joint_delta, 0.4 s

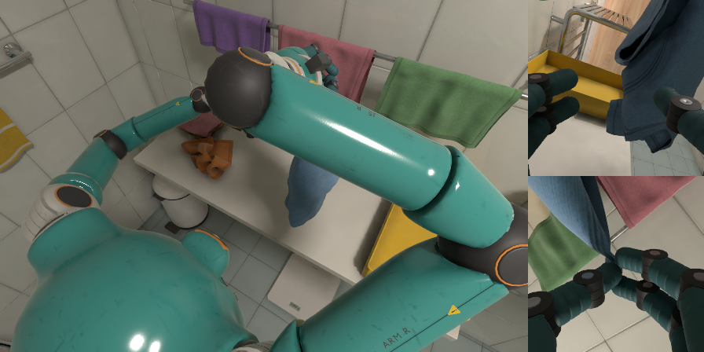R joints 127 56 -46 117 73 -112 26, 424 -89 1384, 89 1 -46, 26 81 53, 0, tips 0 -4 142, 12 7 145, -12 3 144. L joints 54 54 -27 102 -45 45 -131, 491 47 1141, 10 -99 -3, -95 -10 30, 56, tips 0 37 145, 12 -36 146, -12 -36 146. Torso joints 469. Base. Camera 35 -254 1667, 48 37 -79, 58 -81 -2

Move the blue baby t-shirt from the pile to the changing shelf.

R501500500500500500500500t500508496i500490496m500495498 L523466515481458540390489t500492499i500506500m500506500
